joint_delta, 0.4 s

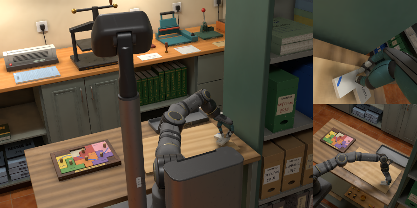R joints 19 82 -71 40 34 73 77, 443 -448 907, 0 0 -100, -59 -81 0, 7, tips 13 29 104, 17 48 105, 3 49 105. Torso joints 571. Base. Camera -919 430 1851, 84 -33 -44, -39 -92 -5

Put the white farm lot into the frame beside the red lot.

R501493498499498507496493t500504499i501498500m500499499
